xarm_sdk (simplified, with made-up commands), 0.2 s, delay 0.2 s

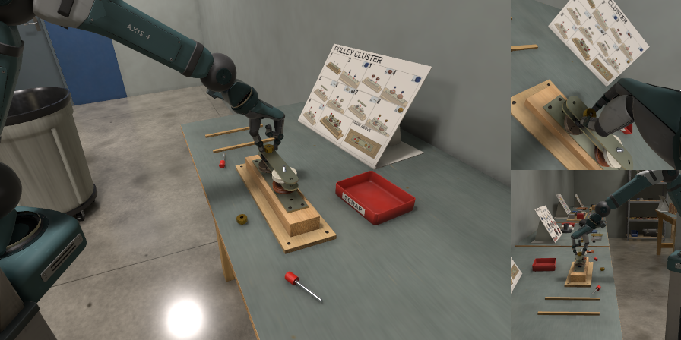R 407 -461 127, -1 -2 -100, 60 -80 1, 8, tips 23 30 124, 15 63 126, 7 45 63. Base. Camera -323 -593 505, 84 20 -51, 19 -98 -7
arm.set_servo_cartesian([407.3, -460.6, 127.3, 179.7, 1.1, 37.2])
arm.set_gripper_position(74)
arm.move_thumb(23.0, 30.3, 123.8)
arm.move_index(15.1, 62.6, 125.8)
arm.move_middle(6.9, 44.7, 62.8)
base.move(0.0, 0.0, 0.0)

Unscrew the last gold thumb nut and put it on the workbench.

arm.set_servo_cartesian([410.2, -457.1, 128.2, 179.6, 4.0, 41.7])
arm.set_gripper_position(0)
arm.move_thumb(15.4, 64.5, 107.7)
arm.move_index(23.3, 24.3, 105.0)
arm.move_middle(6.9, 44.9, 62.4)
